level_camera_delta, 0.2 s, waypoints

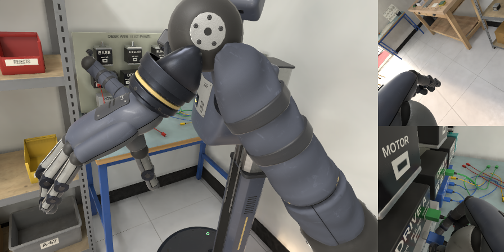R -406 466 1315, -26 83 49, 88 0 48, 5, tips 16 31 124, 16 59 126, 7 44 65, -10 42 59, -22 40 53. L -87 224 248, 0 100 0, 97 0 22, 96, tips 15 12 123, 21 -106 124, 4 -106 125, -13 -107 122, -28 -104 102. Base. Camera 666, 4 46 89, 100 -9 0

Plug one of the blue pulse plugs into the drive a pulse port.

R496498503494505496495t500507498i501493498m500500500l500500500 L500500500 B500500500
